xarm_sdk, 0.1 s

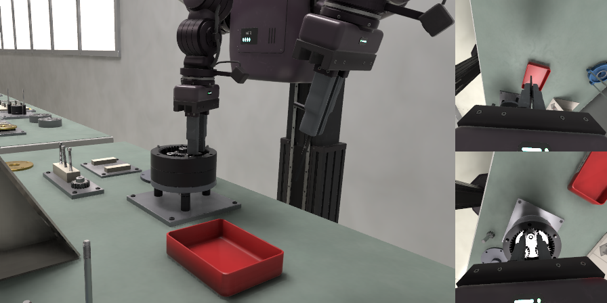R 392 100 125, 1 0 -100, 87 49 0, 22. L 459 428 222, 4 -26 -97, 99 14 0, 5. Base. Camera 855 725 293, -64 -74 -22, -76 65 4
right.set_servo_cartesian([391.7, 99.8, 125.2, 179.8, 0.3, 119.0])
right.set_gripper_position(169)
left.set_servo_cartesian([459.5, 427.9, 222.3, -179.9, 15.0, 98.3])
left.set_gripper_position(36)
base.move(0.0, 0.0, 0.0)

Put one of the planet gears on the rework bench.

right.set_servo_cartesian([392.1, 99.8, 119.5, 179.8, 0.3, 119.0])
left.set_servo_cartesian([459.6, 427.9, 222.4, -179.9, 15.0, 98.3])
left.set_gripper_position(0)
